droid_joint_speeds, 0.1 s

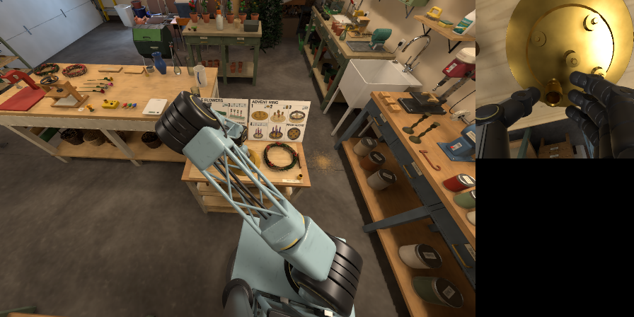R joints -67 59 -43 108 63 41 84, 576 356 80, 0 0 -100, -15 -99 0, 42, tips 0 -34 176, 30 30 178, 0 31 178, -30 30 178. Torso joints 705. Camera 11 219 964, 55 13 -83, 23 -97 0

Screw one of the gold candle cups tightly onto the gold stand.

[0.19, -0.15, 0.30, 0.02, -0.36, -0.27, -1.44, 0.73, 0.000, 0.000, 0.000, 0.000, 0.000, 0.000, 0.000, 0.000, 0.000, 0.000, 0.000, 0.000, 0.000]
